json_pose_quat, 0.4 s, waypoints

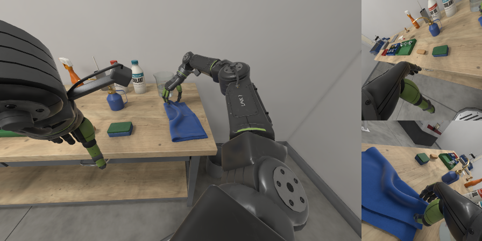R 518 -477 53, 1 0 -100, 36 93 1, 46, tips 15 16 125, 21 77 125, 4 77 125, -12 78 122, -27 79 110. L 357 -55 165, 0 0 -100, -100 0 0, 96, tips 15 12 123, 21 -106 124, 4 -106 125, -13 -107 122, -28 -104 102. Head -47 39. Camera 80 -66 395, 53 -57 -63, -73 -68 0
{"right": {"position": [0.518, -0.477, 0.053], "rotation": [0.005, 0.183, 0.983, 0.003], "gripper": 0.046, "thumb": [0.015, 0.016, 0.125], "index": [0.021, 0.077, 0.125], "middle": [0.004, 0.077, 0.125], "ring": [-0.012, 0.078, 0.122], "little": [-0.027, 0.079, 0.110]}, "left": {"position": [0.357, -0.055, 0.165], "rotation": [0.000, -0.707, 0.707, 0.001], "gripper": 0.096, "thumb": [0.015, 0.012, 0.123], "index": [0.021, -0.106, 0.124], "middle": [0.004, -0.106, 0.125], "ring": [-0.013, -0.107, 0.122], "little": [-0.028, -0.104, 0.102]}, "head": [-0.823, 0.678]}

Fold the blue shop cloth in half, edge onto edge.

{"right": {"position": [0.519, -0.477, 0.024], "rotation": [0.004, 0.184, 0.983, 0.003], "thumb": [0.015, 0.017, 0.125], "index": [0.021, 0.078, 0.126], "middle": [0.004, 0.078, 0.126]}}
